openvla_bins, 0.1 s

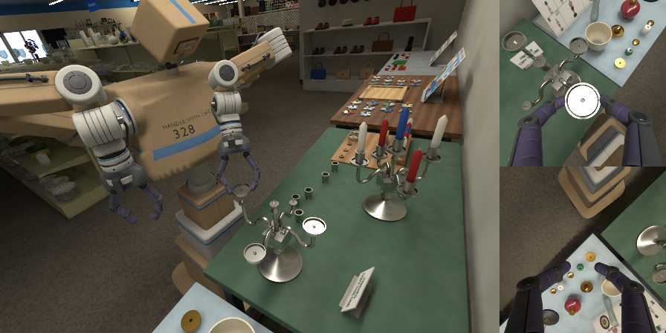R -255 121 580, 13 84 53, 98 -18 5, 36, tips 0 -27 146, 0 26 146. L -24 59 669, 17 99 3, -99 17 -3, 47, tips 0 32 146, 0 -32 146. Base. Camera 637, -12 -84 -53

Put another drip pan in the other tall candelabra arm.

128 128 128 128 128 128 73 128 128 128 128 128 128 128 132 130 128 128 128 65 128 128 128 128 128 128 128 128 128
